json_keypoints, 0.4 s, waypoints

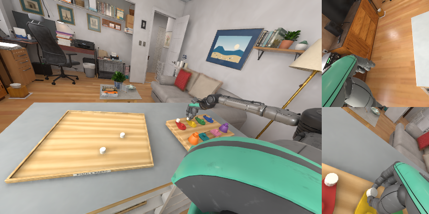R 304 -708 59, 1 0 -100, 80 -61 1, 6, tips 15 33 124, 15 61 125, 6 45 62, -10 42 56, -22 42 51. L 447 219 385, 0 0 -100, -100 0 0, 96, tips 15 12 123, 21 -106 124, 4 -106 125, -13 -107 122, -28 -104 102. Base. Head -55 20. Camera 178 -77 415, 43 -77 -47, -79 -57 21
{"right": {"points": [302.7, -708.4, 178.7, 293.6, -700.7, 58.6, 313.9, -716.2, 58.8], "thumb": [15.1, 32.5, 123.7], "index": [15.5, 61.2, 124.8], "middle": [6.2, 44.9, 62.4], "ring": [-9.8, 42.4, 55.8], "little": [-22.2, 41.9, 50.8]}, "left": {"points": [447.6, 219.4, 505.4, 389.3, 219.4, 385.5, 505.3, 219.5, 385.2], "thumb": [15.1, 12.0, 123.1], "index": [21.1, -105.7, 124.2], "middle": [4.0, -106.2, 125.3], "ring": [-12.5, -106.9, 121.5], "little": [-28.1, -104.4, 102.2]}, "base": [0.0, 0.0, 0.000], "head": [-0.964, 0.354]}

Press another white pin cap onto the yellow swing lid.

{"right": {"points": [303.8, -708.3, 179.0, 293.9, -701.1, 58.9, 314.5, -716.8, 59.1], "thumb": [14.8, 31.2, 123.8], "index": [15.4, 62.4, 124.9], "middle": [6.0, 44.1, 64.0], "ring": [-10.1, 43.0, 55.8], "little": [-22.0, 41.9, 50.7]}, "left": {"points": [447.3, 219.6, 505.7, 389.2, 219.7, 385.8, 505.2, 219.8, 385.7]}, "base": [0.1, 0.3, 0.000]}
